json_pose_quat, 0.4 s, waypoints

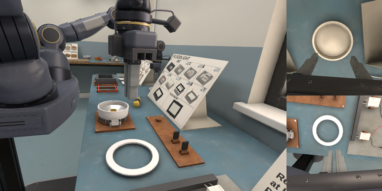R 330 -332 196, 0 0 -100, 19 -98 0, 7. L 636 326 74, -1 0 -100, -29 -96 1, 77. Base. Camera 263 -646 293, 27 91 -31, 96 -27 6
{"right": {"position": [0.330, -0.332, 0.196], "rotation": [0.002, -0.995, -0.097, -0.001], "gripper": 0.007}, "left": {"position": [0.636, 0.326, 0.074], "rotation": [0.003, 0.989, -0.145, -0.004], "gripper": 0.077}, "base": [0.000, 0.000, 0.000]}

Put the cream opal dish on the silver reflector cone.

{"right": {"position": [0.330, -0.331, 0.196], "gripper": 0.008}, "left": {"position": [0.663, 0.327, 0.041], "rotation": [0.001, 0.982, -0.188, -0.001], "gripper": 0.072}}
